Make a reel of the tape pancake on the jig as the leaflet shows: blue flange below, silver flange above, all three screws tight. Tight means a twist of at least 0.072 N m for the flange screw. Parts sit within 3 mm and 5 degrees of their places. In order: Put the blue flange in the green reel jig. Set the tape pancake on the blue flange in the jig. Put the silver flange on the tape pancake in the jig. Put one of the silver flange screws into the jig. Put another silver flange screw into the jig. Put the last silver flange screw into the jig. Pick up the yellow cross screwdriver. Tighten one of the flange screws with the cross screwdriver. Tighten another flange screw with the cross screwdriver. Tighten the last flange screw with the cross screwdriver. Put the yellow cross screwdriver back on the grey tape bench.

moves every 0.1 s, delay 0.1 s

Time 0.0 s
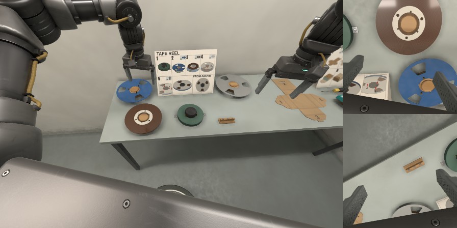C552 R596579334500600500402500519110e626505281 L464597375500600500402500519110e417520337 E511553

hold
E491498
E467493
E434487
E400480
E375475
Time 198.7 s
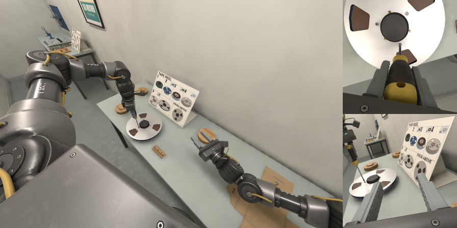C546 R533635342450509586587500550055e619607252 L440643386500600500534500406033e398549349 E530546

L501499499500445500500
L500500498500445500500
L501500499500446500500
Re500500501 L501500500499445500500e501502501
L502499501499445500500
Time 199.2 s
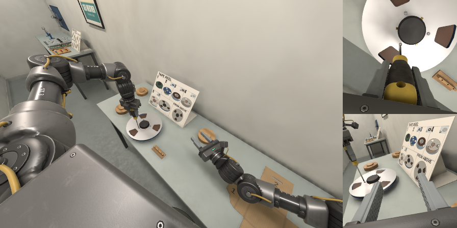C546 R533635342450509586587500550055e619608252 L441643385500600500597500477033e398551349 E530546

L502499500500445500500
L502500499500445501500
L500500499500446500500
Re500500500 L501500500500445500500e501501501
L501499501500445500500e502495501
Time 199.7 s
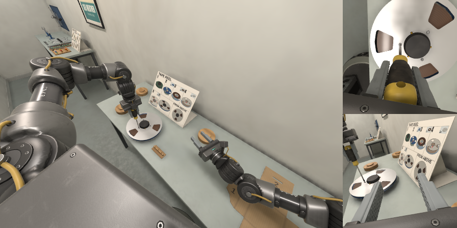C546 R533635342450509586587500550055e619607252 L441643385500600500573500569033e398553349 E530546

L502499501500445500500
L501499501500445500500
L499500501499445500500e500501501
L499499502499446500500e502497501
L500499501500446500500e501496501
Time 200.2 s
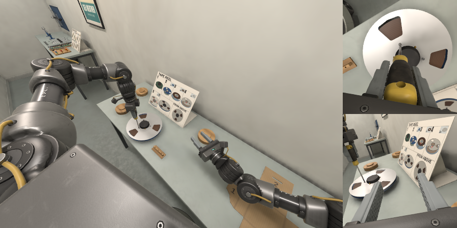C546 R533635342450509586587500550055e619608252 L441643386500600500482500598033e398553349 E530546

L500499500500445500500
L500499500500444500500
L498501499500448500500
L499500500500467500500
L500501500
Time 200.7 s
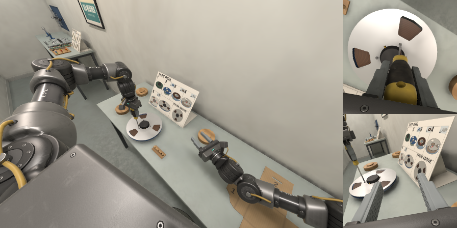C546 R533636342450509586587500550055e618608252 L441644386500600500409500541033e398554349 E530546

L501501500500498500500
L501502499
L501502499
L500502500
L500502500
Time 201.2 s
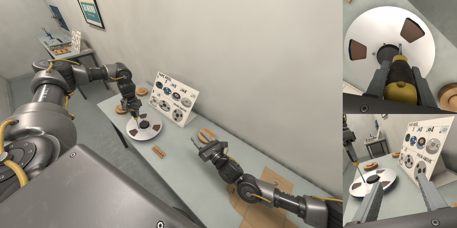C546 R533636342450509586587500550055e618608252 L441645386500600500405500530033e398555349 E530546

L500501500500504500500
Re501500500 L501502500500522500500e501495501
L501502499500542500500
L501502499500553500500
L501502499500555500500
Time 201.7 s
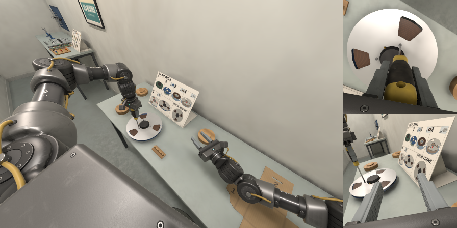C546 R533635342450509586587500550055e619608253 L441645387500600500418500557033e399553350 E530546

L500502500499556499500
Re501500500 L499502499500556499500e500494500
L499502499500555499500
L500502499500555500500
L500502499500556500500
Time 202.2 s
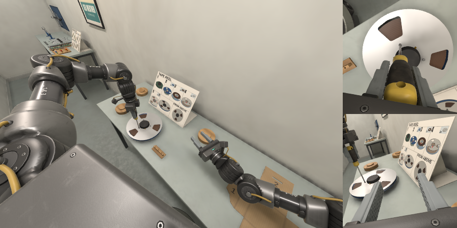C546 R533635342450509586587500550055e619607253 L441644386500600500502500600033e399551350 E530546

L500502499500555500500
L500502499500556500500
L498502499500555499500
L498502499500555499500
L499502499500555500500
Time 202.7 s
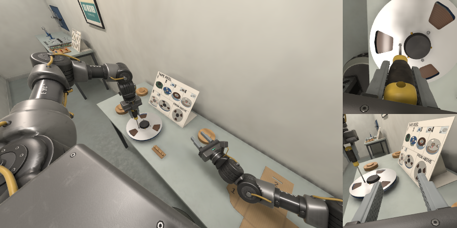C546 R533635342450509586587500550055e619607253 L441644386500600500585500553033e399550350 E530546

L499502500500556500500e503494501
L499502500500556500500
L499502500500555500500
L499502500500556500500
L499502502499555500500
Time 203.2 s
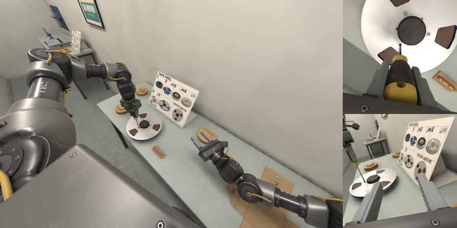C546 R533635342450509586587500550055e619607253 L441644386500600501591500458033e399547350 E530546

L499502502499556500500
L500502501500555500500
L499502501500556499500e497503499
L499502501500556499500
L499502501500553499500e498505499
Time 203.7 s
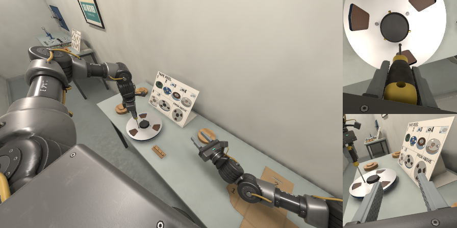C546 R533635342450509586587500550055e619607253 L440644386500600500516500401033e400547351 E530546

L500502501500533500500
L500502500500513500500
hold
hold
L499500500
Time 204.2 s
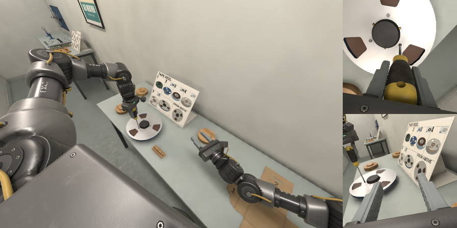C546 R533635342450509586587500550055e619607253 L440644386500600500466500406033e400547350 E530546

L500498500
L500496500
L500496500500497500500
L500497499500478500500
L500499498500458500500
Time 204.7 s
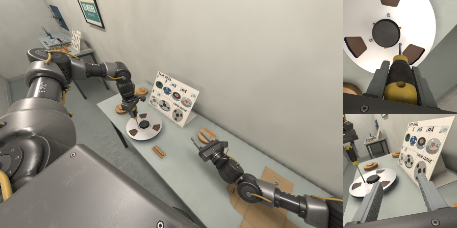C546 R533635342450509586587500550055e619607252 L440643386500600500468500405033e399547350 E530546

L500500498500448500500
L500500498500446500500
L500499499500444500500
L501500499500445500500
L502500499500445500500
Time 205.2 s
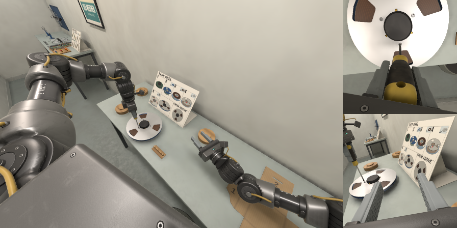C546 R533635342450509586587500550055e619607252 L440643385500600500552500415033e398550349 E530546

L501500499499445500500e502501500
L501499500499445500500
L501499500500446500500
L501500500500446500500
L501500499500445500500
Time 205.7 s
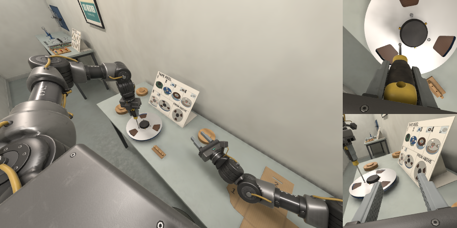C546 R533635342450509586587500550055e619607252 L441643385500600500600500497033e398552349 E530546

L501499500500445500500
Re500500500 L501499500500445500500e502499501
L501499501499446500500e503494502
L501499501499446500500
L501500500500445500500
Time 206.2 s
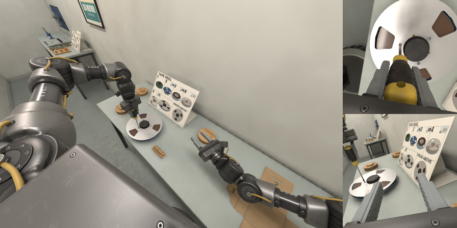C546 R533635342450509586587500550055e619607252 L441644386501600500558500581033e398553349 E530546

L501501500500445501500
Re501500500 L500500500500445500500e503496502
L500499501500445500500
L500498501500445500500
L499499501499445500500
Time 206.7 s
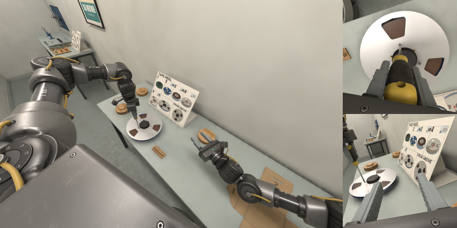C546 R533636342450509586587500550055e619608252 L442644386500600500464500593033e399553349 E530546

L500500501500445500500e500500501
Re500502500 L499500500500449500500e501494501
L500500500500467500500
L501500500500487500500
L500502499
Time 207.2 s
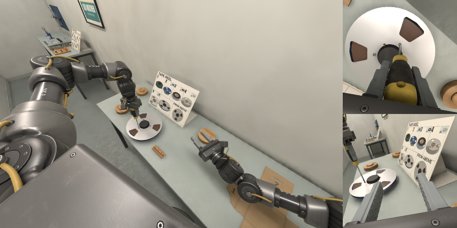C546 R533635342450509586587500550055e619607252 L441643386500600500405500533033e399552350 E530546

L500502500
L500502500
L500502500
hold
L500501499500504500500
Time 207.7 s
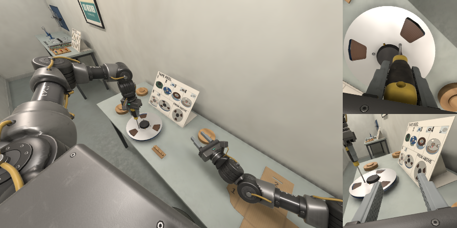C546 R533635342450509586587500550055e619607252 L441644387500600500405500530033e399553350 E530546

L501501499500522500500
L499501499500542499500
L500501500499553499500e501495501
L501502499500554500500
L502502499500555501500
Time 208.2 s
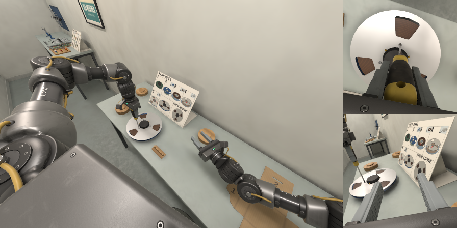C546 R533635342450509586587500550055e619608252 L441645386501600500431501572033e399552350 E530546

L500501499500556500500
L500501498500555500500
L500501498500555500500
L500501499500555500500
L499501499500554500500e501495500
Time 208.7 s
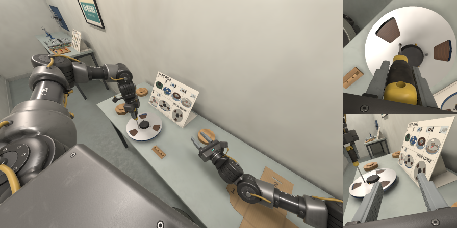C546 R533636342450509586587500550055e618608252 L442645386500600500523500597033e399551350 E530546

L499501499500555500500
L499501499500555500500
L499501500500555500500
L499501500500555500500e503494501
L499501500500556500500
